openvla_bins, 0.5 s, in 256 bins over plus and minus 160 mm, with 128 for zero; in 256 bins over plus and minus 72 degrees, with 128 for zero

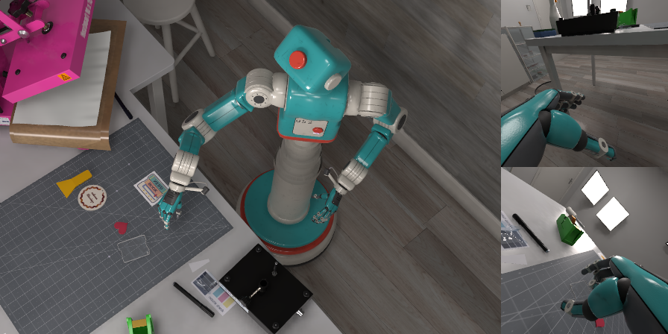R -206 144 1724, -5 75 66, -50 55 -67, 26, tips 10 6 82, 10 56 83, 4 28 49, -7 27 43, -14 26 39. L 190 122 1951, -76 31 57, 2 -87 49, 63, tips 10 8 81, 14 -69 82, 3 -70 83, -8 -70 80, -19 -69 68. Camera 2436, 5 -48 -88

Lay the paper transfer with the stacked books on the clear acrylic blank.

84 69 183 147 142 131 107 128 128 128 128 128 128 128 128 128 128 128 128 128 128 128 128 128 128 128 128 128 255 128 128 128 128 128 128 128 128 128 128 128 128 128 128 128
